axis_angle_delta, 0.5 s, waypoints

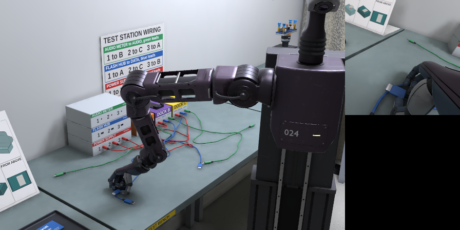R 11 -569 849, 42 -17 -89, -37 -93 0, 14, tips 14 21 90, 14 58 90, 5 36 62, -9 34 55, -18 32 50. Base. Camera 1209 -80 1642, -90 -23 -37, -25 97 1

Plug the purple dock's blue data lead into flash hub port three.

position: 0.0 0.0 -0.1; rotation: 0.94 -0.32 -0.10 0.5; gripper: 0.8; thumb: 0.0 0.5 0.0; index: -0.1 -0.1 0.1; middle: 0.0 0.0 0.0; ring: 0.0 0.0 0.0; little: 0.0 0.0 0.0
base: 0.0 0.0 0.0
